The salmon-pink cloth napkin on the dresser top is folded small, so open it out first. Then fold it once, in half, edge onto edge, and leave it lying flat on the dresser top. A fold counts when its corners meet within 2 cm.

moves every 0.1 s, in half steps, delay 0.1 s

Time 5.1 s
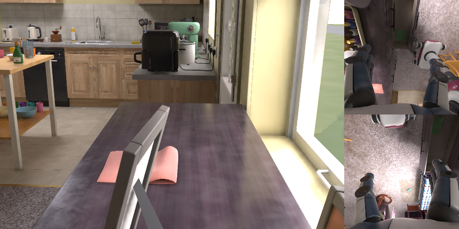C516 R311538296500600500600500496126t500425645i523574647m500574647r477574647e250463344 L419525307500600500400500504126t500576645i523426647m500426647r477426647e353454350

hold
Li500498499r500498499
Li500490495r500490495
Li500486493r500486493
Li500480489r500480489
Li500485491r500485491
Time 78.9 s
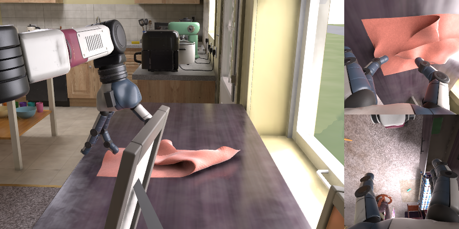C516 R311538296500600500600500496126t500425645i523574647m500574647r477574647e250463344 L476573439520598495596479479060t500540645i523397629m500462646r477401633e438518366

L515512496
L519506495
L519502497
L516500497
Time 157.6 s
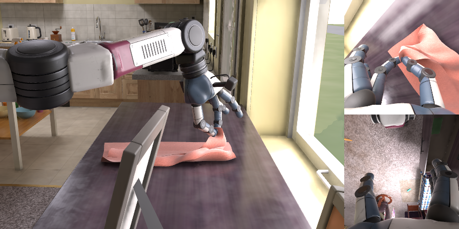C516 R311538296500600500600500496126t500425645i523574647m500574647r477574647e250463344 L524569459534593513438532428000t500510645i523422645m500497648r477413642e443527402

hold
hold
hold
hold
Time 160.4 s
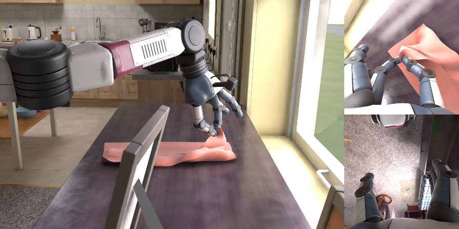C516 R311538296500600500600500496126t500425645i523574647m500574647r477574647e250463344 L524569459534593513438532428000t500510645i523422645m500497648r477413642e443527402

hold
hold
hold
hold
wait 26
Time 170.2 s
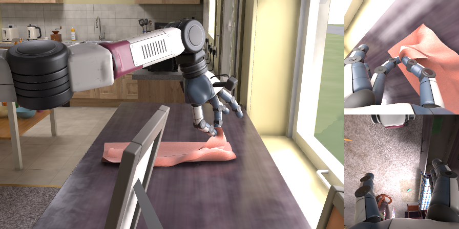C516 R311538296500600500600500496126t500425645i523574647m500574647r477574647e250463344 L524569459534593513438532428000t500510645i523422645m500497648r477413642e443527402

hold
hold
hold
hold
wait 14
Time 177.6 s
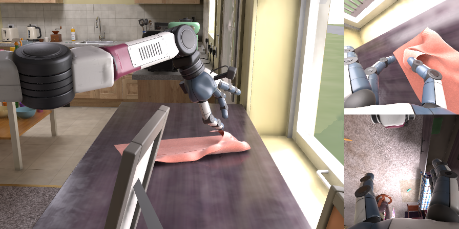C516 R311538296500600500600500496126t500425645i523574647m500574647r477574647e250463344 L530567473550584520464542417030t500524645i523400632m500477646r477401632e443528408

L473454486502510509500
L462446480504520515500
L447448474509540523500
L436456468512558529500
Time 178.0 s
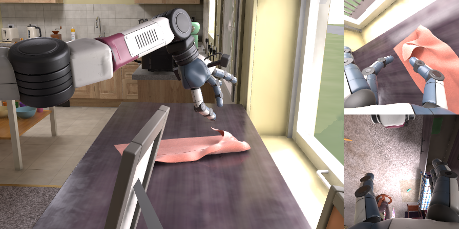C516 R311538296500600500600500496126t500425645i523574647m500574647r477574647e250463344 L524558470547586518456541420035t500527645i523398629m500475646r477397629e443526404

L432470469513568531500
L434482472515570530500
L437490472515572530500
L440492472512572529500
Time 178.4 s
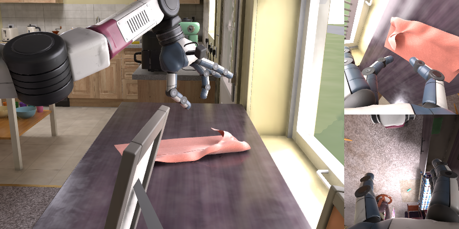C516 R311538296500600500600500496126t500425645i523574647m500574647r477574647e250463344 L510551464535593509419535454035t500527645i523398629m500475646r477397629e444524400

L438496474512574527500
L440498475511574525500
L440500475509574523500
L442502475510576521500
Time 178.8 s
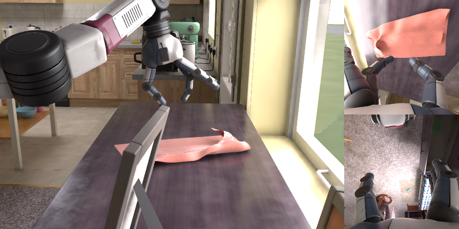C516 R311538296500600500600500496126t500425645i523574647m500574647r477574647e250463344 L497550458521598503402521505035t500527645i523398629m500475646r477397629e444523395

L445506478508576519500
L446508480506576516500
L450512482503576516500
L452512483502576514500
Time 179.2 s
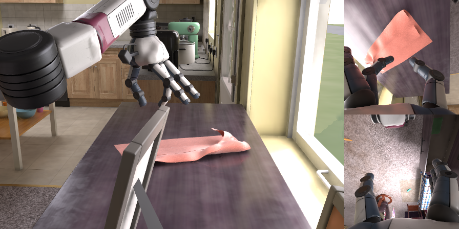C516 R311538296500600500600500496126t500425645i523574647m500574647r477574647e250463344 L485551454510599501418508557035t500527645i523398629m500475646r477397629e443523388

L459512485502566512500
L466510487501554510500
L474508491502542509500
L479506494501530507500
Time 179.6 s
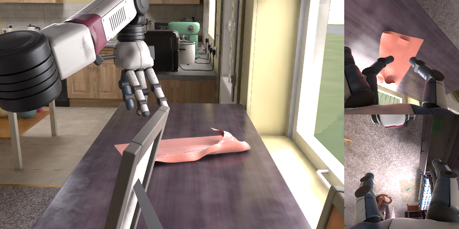C516 R311538296500600500600500496126t500425645i523574647m500574647r477574647e250463344 L476554450503600499453502588035t500527645i523398629m500475646r477397629e443522383

L489502496500516503500
hold
hold
hold
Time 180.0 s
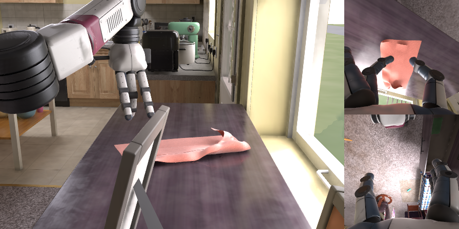C516 R311538296500600500600500496126t500425645i523574647m500574647r477574647e250463344 L474554449500600499466501594035t500527645i523398629m500475646r477397629e442522381

L511506504501502502500t500509500m500491500
L522512505t500517500m500482500
L534520506500504500500t500524500m500476500
L541522508500504500500
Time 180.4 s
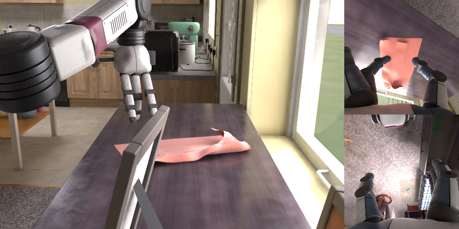C516 R311538296500600500600500496126t500425645i523574647m500574647r477574647e250463344 L477556450499600500467500594055t500536645i523398629m500464647r477397629e443522382

L542524509500504500500
L542524509500506500500
L543524508
L542524509500504497500
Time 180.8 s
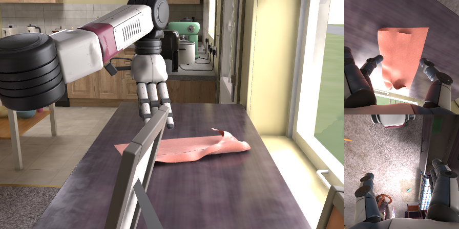C516 R311538296500600500600500496126t500425645i523574647m500574647r477574647e250463344 L485561452498600500471500596084t500551645i523398629m500450646r477397629e443523387

L542526509500504497500
L539528509502504499500
L536532509
L534534506500502497500
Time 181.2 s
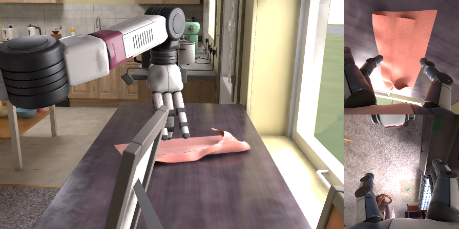C516 R311538296500600500600500496126t500425645i523574647m500574647r477574647e250463344 L494567454499600500473499596084t500552645i523398629m500450646r477397629e444524394

L525532505
L518528503
L511520504
L508514504
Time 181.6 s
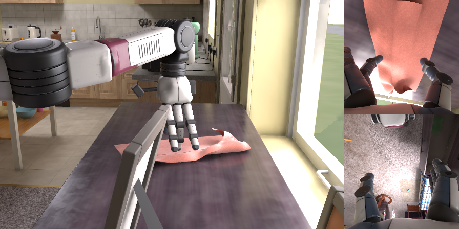C516 R311538296500600500600500496126t500425645i523574647m500574647r477574647e250463344 L499573455499600500474500596084t500552645i523398629m500450646r477397629e444526398

hold
hold
hold
L500502500
L500506500
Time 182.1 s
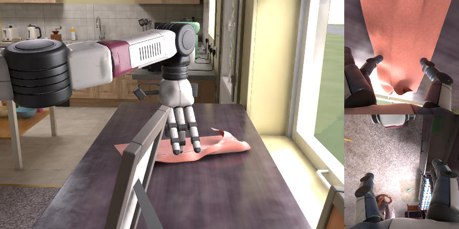C516 R311538296500600500600500496126t500425645i523574647m500574647r477574647e250463344 L500574455500600500474500596084t500552645i523398629m500450646r477397629e444526399

L500508500
L502508499
L500508500
L500508500
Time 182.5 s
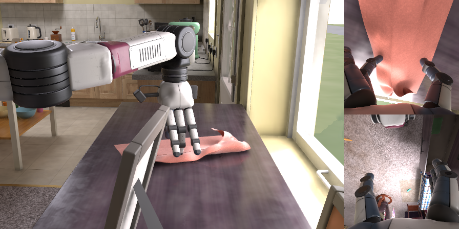C516 R311538296500600500600500496126t500425645i523574647m500574647r477574647e250463344 L500576455500600500474500596084t500552645i523398629m500450646r477397629e444526399

L500508500
L500508500
L500508500
L500508500
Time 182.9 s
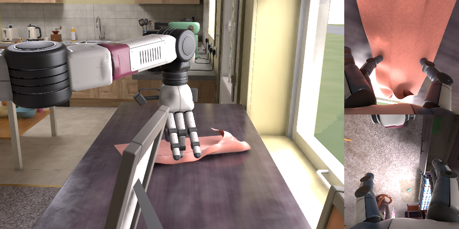C516 R311538296500600500600500496126t500425645i523574647m500574647r477574647e250463344 L500578455500600500474500596084t500552645i523398629m500450646r477397629e444526399

L500508500
L500508500
L500512500
L500500500m500500501
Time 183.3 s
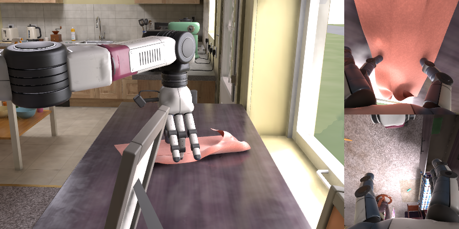C516 R311538296500600500600500496126t500425645i523574647m500574647r477574647e250463344 L500579455500600500474500596085t500552645i523398629m500450646r477397629e444526399

hold
hold
hold
hold
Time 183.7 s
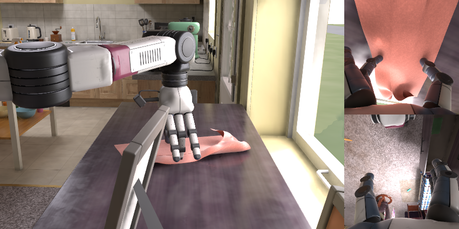C516 R311538296500600500600500496126t500425645i523574647m500574647r477574647e250463344 L500579455500600500474500596085t500552645i523398629m500450647r477397629e444526399

hold
L500502500501498502500
L499504498501494502500
L497504497500488500500
L496506495500482500500
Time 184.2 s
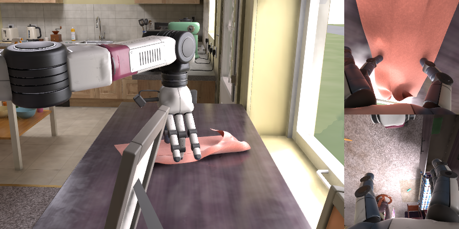C516 R311538296500600500600500496126t500425645i523574647m500574647r477574647e250463344 L499579455500600500471500596084t500552645i523398629m500450647r477397629e444526399

L492506494501478502500
L488504492501472502500
L488506489501470502500m500498500
L487506488501470502500
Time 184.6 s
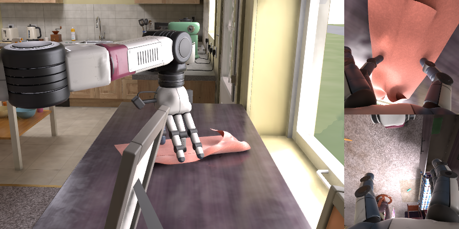C516 R311538296500600500600500496126t500425645i523574647m500574647r477574647e250463344 L497579453500600499455500589083t500552645i523398629m500451646r477397629e444526396

L484506487501470502500
L483506486501468502500m500497501
L483506486501468502500
L483506486501470502500
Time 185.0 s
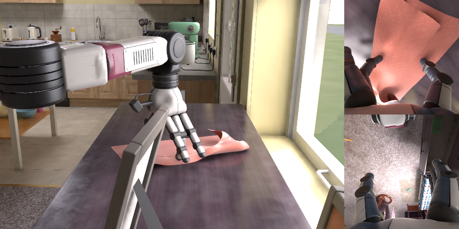C516 R311538296500600500600500496126t500425645i523574647m500574647r477574647e250463344 L494579451500600499436501577085t500552645i523398629m500449646r477397629e444525391

L480506486501470502500
L480506486501468504500
L480506486501468504500m500501501
L480506486500470503500t500498501m500503501
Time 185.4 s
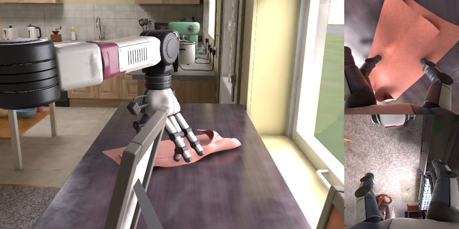C516 R311538296500600500600500496126t500425645i523574647m500574647r477574647e250463344 L490579448500600499420501560089t500552645i523398629m500446646r477397629e443524385

L479506484501470502500t500494501i500503503m500511501r500502502
L479506484501470502500t500489500i500506505m500519500r500505504
L477506482500468503500t500484500m500526499r500508506
L477508482500468503500t500488499i500506505m500520499r500507505
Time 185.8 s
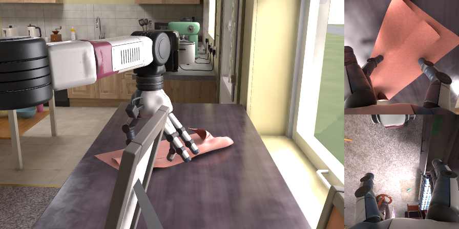C516 R311538296500600500600500496126t500425645i523574647m500574647r477574647e250463344 L486579445501600500409501542074t500546645i523401632m500454647r477401632e442522379

L479506484500468503500i500506505m500511499r500506505
L479506484498468501500t500495500i500507505m500503500r500507504
L479506484498470501500t500492500i500507505m500505500r500507504
L480506486498474501500t500494500i500502502m500503500r500505503
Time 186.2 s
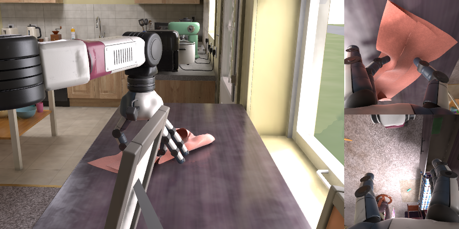C516 R311538296500600500600500496126t500425645i523574647m500574647r477574647e250463344 L481579442500600500402500520051t500536644i523409638m500467646r477409638e441521374

L483506489500478503500i500501500r500504502
L487506490501482502500t500498500i500497497r500499500
L491506492500488500500i500494495m500501501r500496498
Li500490493r500494496
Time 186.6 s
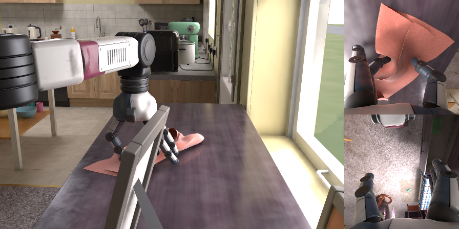C516 R311538296500600500600500496126t500425645i523574647m500574647r477574647e250463344 L478579440500600500400500506044t500530644i523412641m500468645r477412640e440521370

Lr500494496
Li500492493m500501501r500494496
Li500494495r500495496
L500506500t500501501m500499501
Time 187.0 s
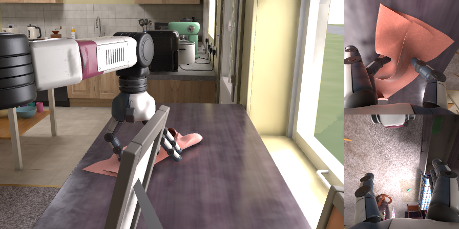C516 R311538296500600500600500496126t500425645i523574647m500574647r477574647e250463344 L478579439501600500400501505044t500530644i523404635m500468646r477404635e440520369

L501506502500504503500t500509501i500497498m500493501r500497497
L504506502500508503500t500519501i500496497m500484501r500495496
L504506502498510501500t500523500i500496496m500480500r500495496
L504508502498508501500t500521499i500496496m500479500r500496497
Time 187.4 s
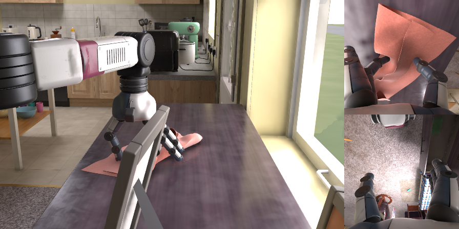C516 R311538296500600500600500496126t500425645i523574647m500574647r477574647e250463344 L478579440500600500400500508059t500540645i523401632m500463646r477400631e440520370

L505508503500508500500t500516499i500496496m500481500
L507506502501510502500t500506500i500496496m500485500
L507506502500510503500t500501500m500488499
L505506503500510503500
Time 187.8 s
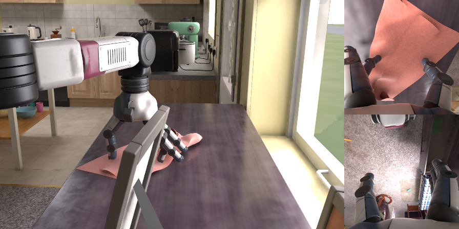C516 R311538296500600500600500496126t500425645i523574647m500574647r477574647e250463344 L479579440500600500401500515094t500556645i523401633m500445646r477397629e440521371

L505506503498508501500t500498500m500496500
L505504503500508500500
L505506503500510500500t500498500
L507506502501510502500t500494501i500496497m500509502r500501501
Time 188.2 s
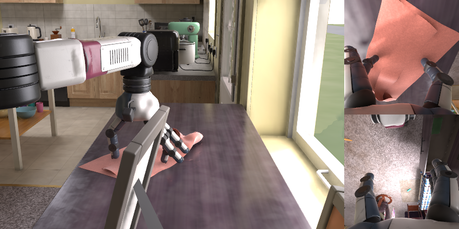C516 R311538296500600500600500496126t500425645i523574647m500574647r477574647e250463344 L480579441500600500402500521096t500554645i523402633m500441646r477397629e440521372

L507506502500510500500t500488501i500499499m500519502r500504503
L505506503500510500500t500483500i500503502m500528500r500507506
L504508502498508501500i500507505m500527500r500506505
L504508502500508503500t500489499i500506505m500518499r500506505
